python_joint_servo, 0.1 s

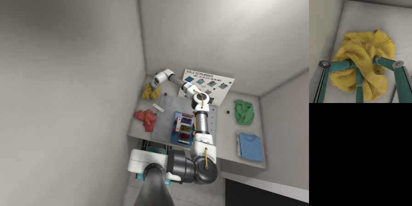R joints 78 8 -99 55 -94 55 -22, 667 132 843, 22 26 -94, -31 -90 -32, 7, tips 0 -4 198, 11 9 199, -11 4 198. Torso joints 413. Base. Camera 47 6 1915, 40 7 -92, 16 -99 0
arm.servo_j([1.368, 0.131, -1.723, 0.951, -1.636, 0.954, -0.375])
arm.gripper.move(0.007)
arm.move_thumb(0.000, -0.004, 0.198)
arm.move_index(0.011, 0.009, 0.199)
arm.move_middle(-0.011, 0.004, 0.198)
torso.move(0.413)
base.move(0.000, 0.000, 0.000)

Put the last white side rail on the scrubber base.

arm.servo_j([1.354, 0.133, -1.726, 0.936, -1.641, 0.940, -0.390])
arm.gripper.move(0.000)
arm.move_thumb(0.000, 0.006, 0.194)
arm.move_index(-0.005, -0.003, 0.192)
arm.move_middle(0.007, -0.004, 0.190)
